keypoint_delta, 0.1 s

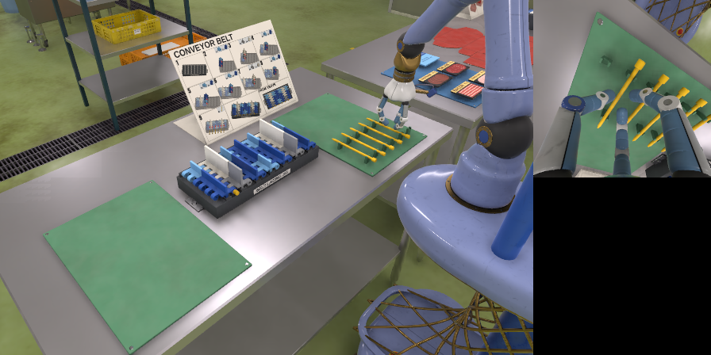R 400 675 1128, 0 100 0, -72 0 -69, 25, tips 0 -20 147, 18 10 146, -18 10 146. Base. Camera 725, 0 62 78, 100 0 0

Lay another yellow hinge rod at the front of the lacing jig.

R500502499503499504497499497t500500500i500500500m500500500 B500500500
